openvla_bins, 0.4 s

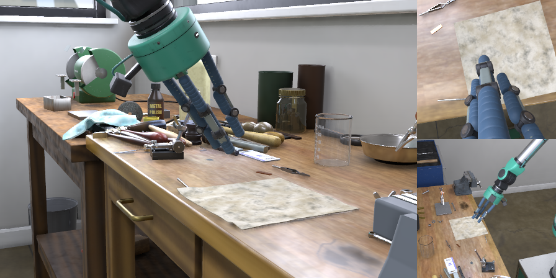R 26 -2 841, 48 77 43, 78 -15 -61, 30. Camera 1093, 1 -98 -18

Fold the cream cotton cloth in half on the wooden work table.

130 137 162 119 129 123 60
